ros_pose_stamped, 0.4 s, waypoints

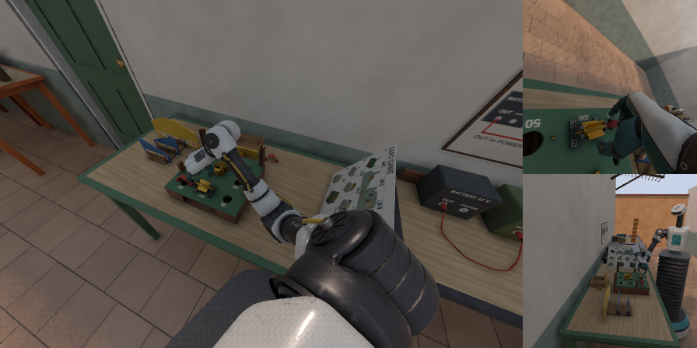R 525 -223 155, 25 -3 -97, 30 95 4, 33, tips 15 14 124, 15 79 126, 6 44 74, -10 40 66, -21 39 60. Base. Head -46 46. Camera 72 -61 665, 45 -50 -74, -72 -70 4
pose: {position: {x: 0.5247, y: -0.2227, z: 0.1550}, orientation: {x: 0.153, y: 0.980, z: 0.002, w: 0.127}}
gripper: {position: 0.0329}
thumb: {thumb_x: 0.0147, thumb_y: 0.0136, thumb_z: 0.1244}
index: {index_x: 0.0148, index_y: 0.0792, index_z: 0.1257}
middle: {middle_x: 0.0064, middle_y: 0.0439, middle_z: 0.0742}
ring: {ring_x: -0.0098, ring_y: 0.0399, ring_z: 0.0656}
little: {little_x: -0.0215, little_y: 0.0392, little_z: 0.0595}
base: {forward: 0.0000, left: 0.0000, turn_left: 0.000}
head: {pan: -0.800, tilt: 0.801}

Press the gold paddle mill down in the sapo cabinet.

pose: {position: {x: 0.5260, y: -0.2241, z: 0.1443}, orientation: {x: 0.153, y: 0.980, z: 0.006, w: 0.128}}
gripper: {position: 0.0100}
thumb: {thumb_x: 0.0147, thumb_y: 0.0286, thumb_z: 0.1243}
index: {index_x: 0.0154, index_y: 0.0597, index_z: 0.1257}
middle: {middle_x: 0.0064, middle_y: 0.0440, middle_z: 0.0743}
ring: {ring_x: -0.0098, ring_y: 0.0400, ring_z: 0.0657}
little: {little_x: -0.0214, little_y: 0.0388, little_z: 0.0599}
